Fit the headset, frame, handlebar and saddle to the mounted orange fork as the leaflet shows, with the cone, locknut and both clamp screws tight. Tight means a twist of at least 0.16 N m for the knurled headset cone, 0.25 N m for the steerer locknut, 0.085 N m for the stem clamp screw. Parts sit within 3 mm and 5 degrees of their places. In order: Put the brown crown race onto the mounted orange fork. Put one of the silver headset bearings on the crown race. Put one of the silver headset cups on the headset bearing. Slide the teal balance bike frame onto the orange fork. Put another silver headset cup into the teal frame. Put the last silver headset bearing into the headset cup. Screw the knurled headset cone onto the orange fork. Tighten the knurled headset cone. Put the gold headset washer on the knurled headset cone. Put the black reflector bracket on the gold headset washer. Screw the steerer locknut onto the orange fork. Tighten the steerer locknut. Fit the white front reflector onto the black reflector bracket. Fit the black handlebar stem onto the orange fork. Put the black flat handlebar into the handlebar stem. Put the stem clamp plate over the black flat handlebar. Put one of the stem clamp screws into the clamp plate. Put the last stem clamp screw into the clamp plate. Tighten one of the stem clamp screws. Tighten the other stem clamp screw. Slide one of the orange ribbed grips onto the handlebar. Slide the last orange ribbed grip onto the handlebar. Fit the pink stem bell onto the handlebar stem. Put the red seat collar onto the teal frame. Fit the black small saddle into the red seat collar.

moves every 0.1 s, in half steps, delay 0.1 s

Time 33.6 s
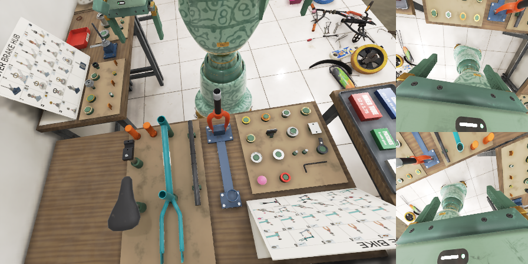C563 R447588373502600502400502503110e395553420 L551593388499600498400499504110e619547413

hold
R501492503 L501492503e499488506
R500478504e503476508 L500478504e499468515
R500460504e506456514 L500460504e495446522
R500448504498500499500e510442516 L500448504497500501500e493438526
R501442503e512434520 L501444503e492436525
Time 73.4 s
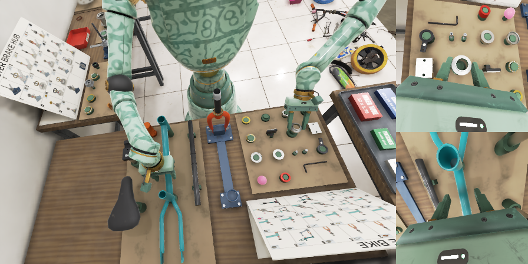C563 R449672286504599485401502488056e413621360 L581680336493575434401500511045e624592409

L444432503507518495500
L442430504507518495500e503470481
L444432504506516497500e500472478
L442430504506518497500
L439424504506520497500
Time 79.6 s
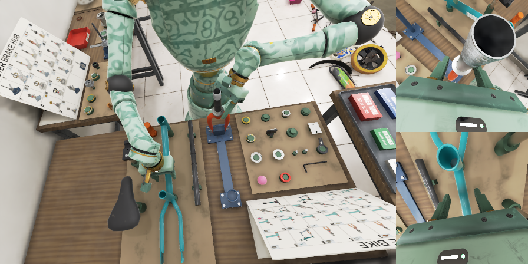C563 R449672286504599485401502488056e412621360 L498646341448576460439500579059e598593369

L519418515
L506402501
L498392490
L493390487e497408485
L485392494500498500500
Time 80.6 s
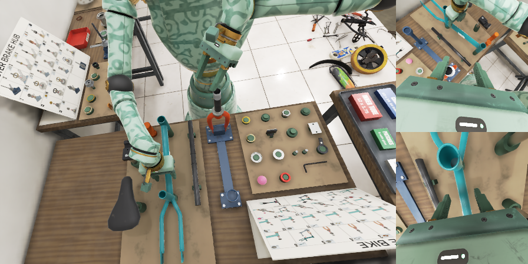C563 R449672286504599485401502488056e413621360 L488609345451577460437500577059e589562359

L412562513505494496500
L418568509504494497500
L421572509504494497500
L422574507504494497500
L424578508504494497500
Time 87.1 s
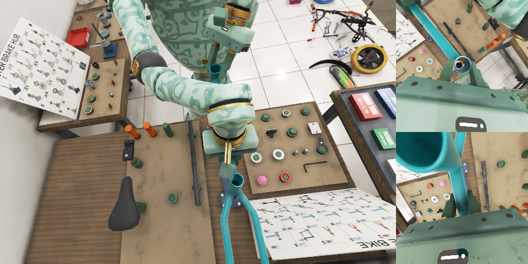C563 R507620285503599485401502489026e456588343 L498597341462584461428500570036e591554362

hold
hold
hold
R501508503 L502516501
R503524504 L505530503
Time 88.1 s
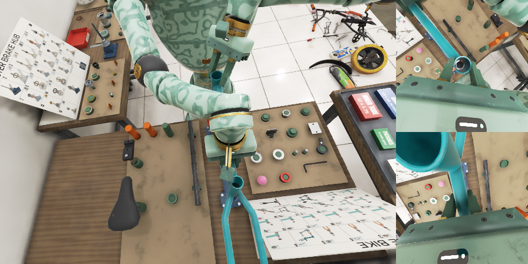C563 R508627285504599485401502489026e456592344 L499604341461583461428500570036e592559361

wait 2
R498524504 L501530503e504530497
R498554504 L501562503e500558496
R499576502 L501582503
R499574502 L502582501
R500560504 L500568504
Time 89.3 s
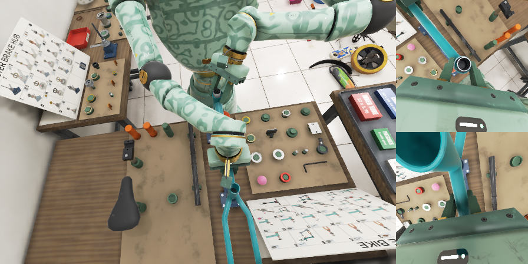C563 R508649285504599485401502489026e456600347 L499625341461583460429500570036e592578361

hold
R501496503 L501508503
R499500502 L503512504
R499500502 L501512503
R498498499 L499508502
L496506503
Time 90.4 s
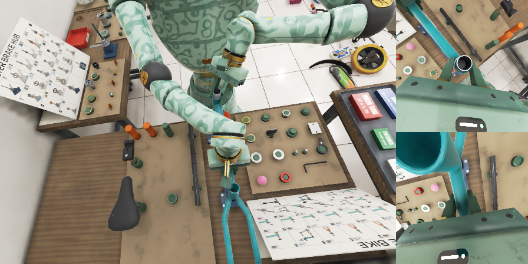C563 R508651285504599485401502489026e456601348 L499629341461583460429501570036e592581362

R499498502 L500506504
R496496503 L499504506
R497498501 L498504504
R500498500 L500504500
R500500500
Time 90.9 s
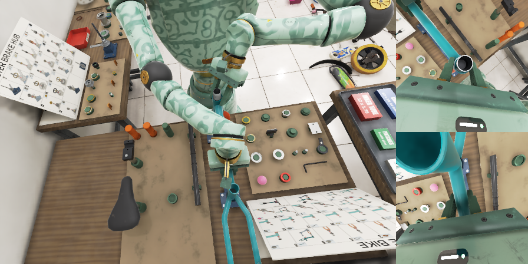C563 R508653285504599485401502489026e456601348 L499630341461583460428500570036e592581362

R501500503 L501504503
R499500502
L501504503
hold
hold
R500502500500498500528 L501504503500500500518
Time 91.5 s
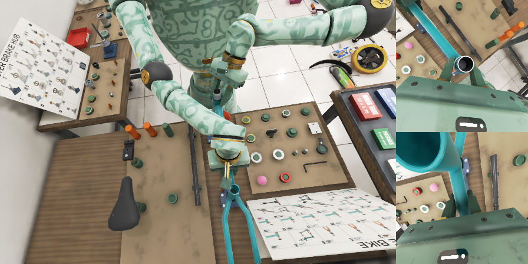C563 R508654285504599485401502489026e456601348 L499630341461584461428499570036e592581362

hold
hold
hold
R499500502
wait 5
L499498502
hold
hold
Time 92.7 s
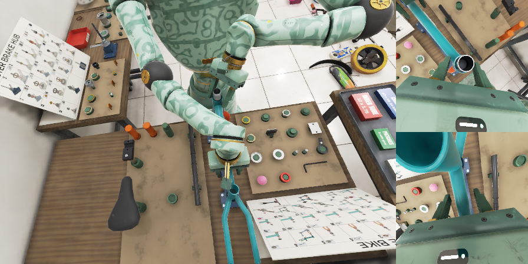C563 R508654285504599486401502488054e456601348 L499630341461584461428499570054e592582362

hold
R499472502 L500470500
R499442502 L500444500
R495424502499496502500 L499428502
R487426504499492502500 L503428499501500498506
R466438509503478504500 L514426487504496497500
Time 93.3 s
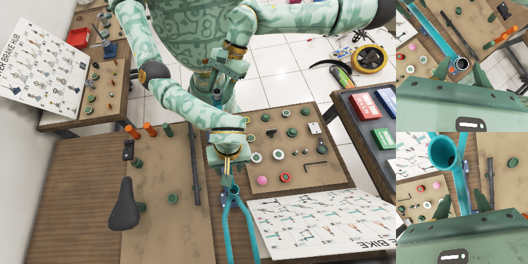C563 R507642286504599485401502486054e455599347 L499619342461584461428499570055e592575361

R444450516503466506500 L528430472508492497500
R432460519505458507500 L547454457515486497500
R431468520505456507500 L560484445519484494500
R439478518505460507500 L559518447519484494500
R444484516505466507500e441496492 L552546457516484495500
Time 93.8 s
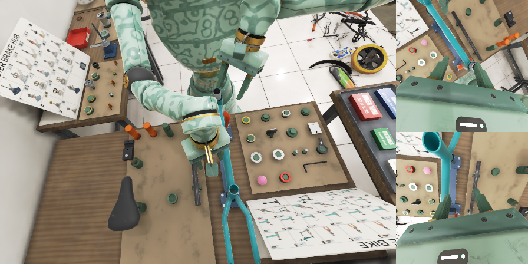C563 R492631290504599488410498456054e443602345 L510608331468589467422494562060e597563364

R435486520505464507500e421482488 L547572461517482493500
R422486525505454507500e402476490 L544586462518480491500
R406492530508444506500e390476499 L541596465518480491500
R395498533510440507500e387478509 L539600468516480490500
R389504535510438507500e391486522 L537602472516480490500
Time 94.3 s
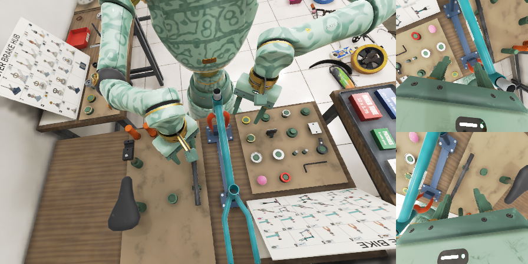C563 R473628296501600493436495424054e421599343 L522630321478595478412490547060e599572365

R389508535508436506500e400498532 L536602474517480489500
R392510534509436505500e406496537 L533596475514480489500
R390510533509436505500 L533594476513480489500
R399508529510444503500 L529586479512482490500
R414508527508452502500 L526582480512484490500
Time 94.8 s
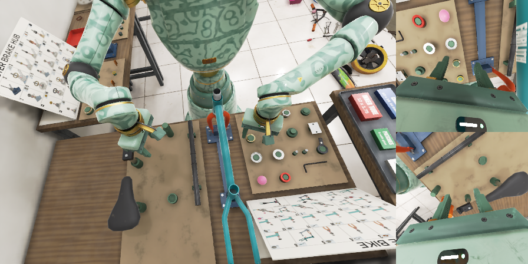C563 R444630305499600499487499401054e395597352 L531656313490599490405494529060e593583363

R438508520505464503500e455494531 L527584478509484491500
R459506515504474502500e467490519 L527588478509484491500
R478502507e484494510 L520582483506488492500
R492500503 L509566491503492495500
L502538496
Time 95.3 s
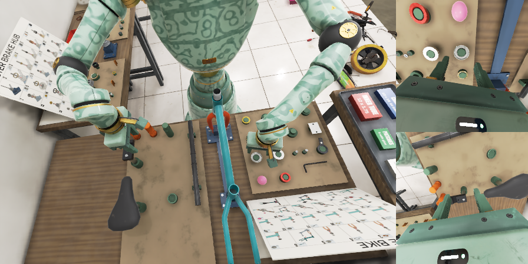C563 R432631309498600502511502401054e385597359 L538678308498600498401499516060e583594361

hold
hold
hold
hold
L499522497
L499544497
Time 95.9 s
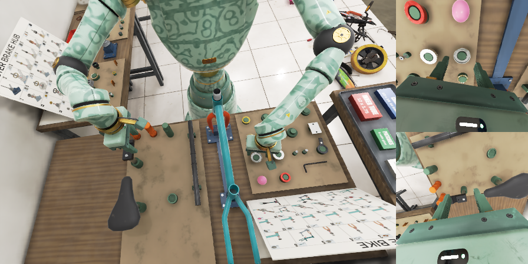C563 R432631309498600502511502401054e385597359 L538681308499600498401499515060e581597361

L498550499
L500540500
L500522500
L500506500
hold
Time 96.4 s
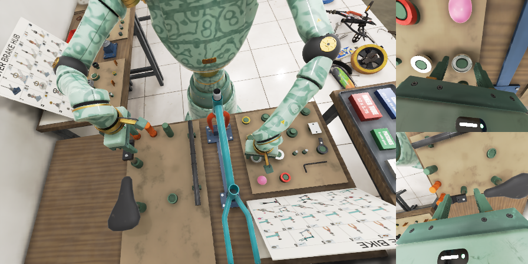C563 R432631309498600502511502401054e385597359 L538691308499600498401499515060e576603362

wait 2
L500500500500500500460
L500500500500500500460
L499498502500500500460
L501498503500500500490
L502498501500500500490
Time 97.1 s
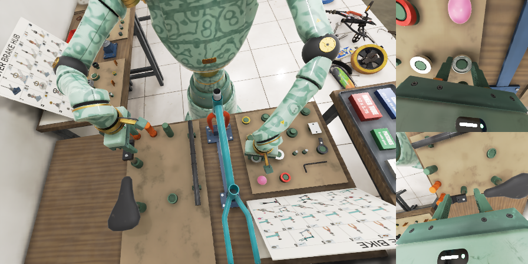C563 R432631309498600502511502401054e385597359 L538691307499600498401499515045e576603362

L500498500500500500490
hold
hold
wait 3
L500484500
L500466500
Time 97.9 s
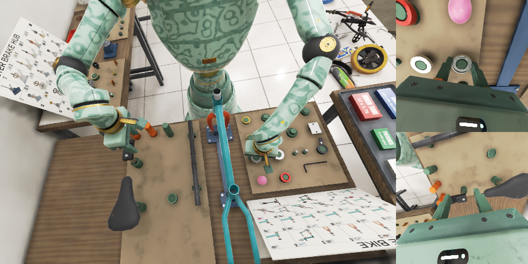C563 R432631309498600502511502401054e385597359 L538691307499600498401499515045e576603362

L501452503
L500448504
L499464502
hold
hold
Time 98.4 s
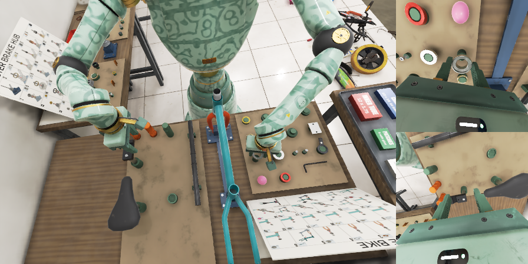C563 R432631309498600502511502401054e385597359 L538681308499600498401499515045e581598361

hold
L492468507497500501500
L484436514496500500500
L478414520495502502500e531446496
L476406524495502502500
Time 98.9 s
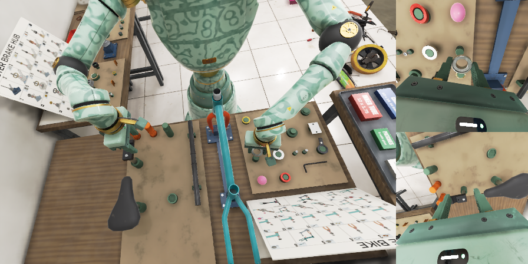C563 R432631309498600502511502401054e385597359 L536673309499600495401499515045e583594361

L476400524495500502500
L476400524495500502500
L475400527494500499500
L472400528494500499500
L470400527495500502500
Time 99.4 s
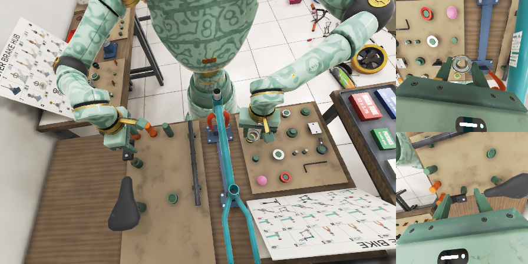C563 R432631309498600502511502401054e385597359 L529647316498599489401500516045e590579360

L467402528495500502500
L463404533495500502500
L461406536493500501500
L456414540493500501500
L453426543496500500500
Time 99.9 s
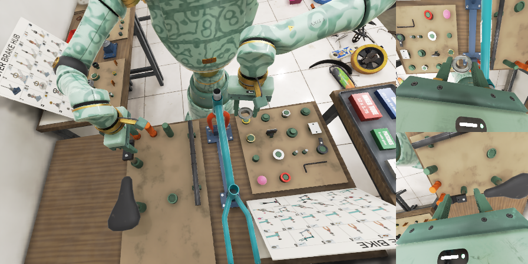C563 R432631309498600502511502401054e385597359 L520622324496598482401499516045e589563359

L453442543496500500500
L452454545496500500500
L443462554495500502500
L438470558495500502500
L450496548495500502500
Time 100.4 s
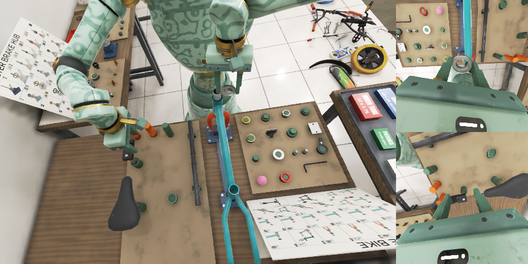C563 R432631309498600502511503401054e385597359 L507609336496597477401500516045e581549358

L468522531
L485524515
hold
hold
hold
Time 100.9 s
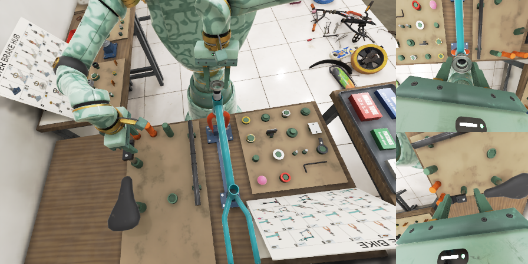C563 R432631309498600502511502401054e385597359 L501612342495597476401499516045e574547356

hold
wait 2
L501508503
L501518503
L499518502
L500510500
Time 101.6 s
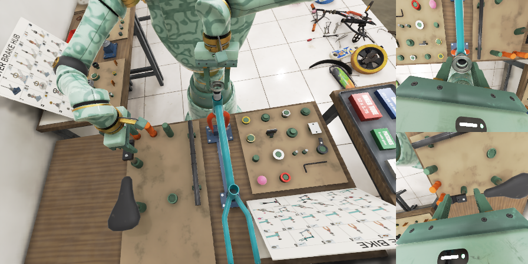C563 R432631309498600502511502401054e385597359 L501614342495597476401499516045e574548355

L499504497
L498502495
L497502496513500498500
L498502495524500497500
L497504496529500497500
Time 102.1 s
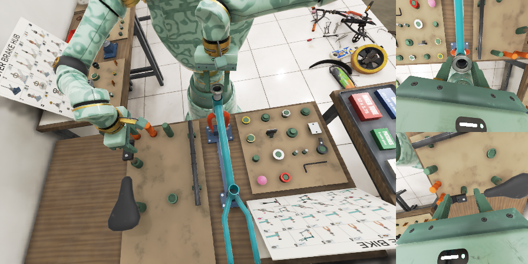C563 R432631309498600502511502401054e385597359 L500615341496598479401499516045e573550355

L499506497527500496500
L500506500517500498500
L500506500
hold
hold
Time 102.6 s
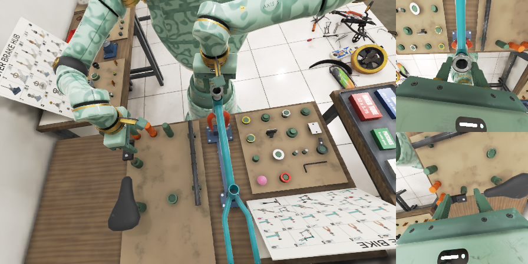C563 R432631309498600502511502401054e385597359 L500617341499600498401499516045e571552354

hold
L499516502
L499532502
L499538502e501534494
L499528502
